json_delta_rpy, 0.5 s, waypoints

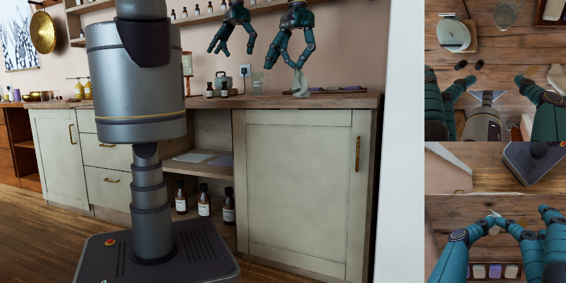R 702 26 1061, -6 -7 -100, -71 71 0, 0, tips 0 -16 233, 37 124 232, 0 10 234, -37 139 227. L 562 400 1157, 1 0 -100, 70 -71 0, 104, tips 0 68 232, 37 -160 210, 0 -65 234, -37 -164 207. Camera -14 -1203 992, 24 95 -20, 97 -25 -5

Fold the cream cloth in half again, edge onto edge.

{"right": {"position": {"x": -1.2, "y": -1.3, "z": -1.7}, "rotation": {"roll": 0.0, "pitch": 0.4, "yaw": 0.0}, "thumb": {"thumb_x": 0.0, "thumb_y": 30.9, "thumb_z": -16.0}, "index": {"index_x": 0.0, "index_y": -0.2, "index_z": 0.1}, "middle": {"middle_x": 0.0, "middle_y": -42.9, "middle_z": -24.1}, "ring": {"ring_x": 0.0, "ring_y": 4.1, "ring_z": -2.3}}, "left": {"position": {"x": -0.3, "y": 0.5, "z": 0.0}, "rotation": {"roll": 0.1, "pitch": 0.3, "yaw": -0.4}, "thumb": {"thumb_x": 0.0, "thumb_y": -0.4, "thumb_z": 0.0}, "index": {"index_x": 0.0, "index_y": -5.0, "index_z": -4.9}, "middle": {"middle_x": 0.0, "middle_y": -0.2, "middle_z": 0.0}, "ring": {"ring_x": 0.0, "ring_y": 0.4, "ring_z": 0.0}}}
